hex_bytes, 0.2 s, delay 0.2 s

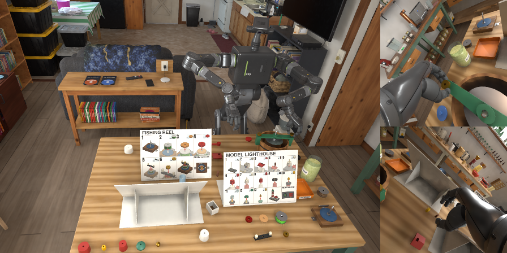R 312 879 1246, 3 99 -14, 24 -14 -96, 41, tips 15 19 124, 24 75 125, 6 75 125, -10 40 66, -21 40 59. L 703 947 1292, 2 100 0, -85 2 53, 19, tips 15 -29 124, 23 -63 126, 7 -63 125, -10 -43 56, -22 -42 51. Base. Camera 1161, 3 58 81, 100 -6 0

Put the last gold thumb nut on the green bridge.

80080080080080080091E8008008008008008008008008008008008008008008007FD805808800800800F4E800800800800800800800800800800800800800800800800800800
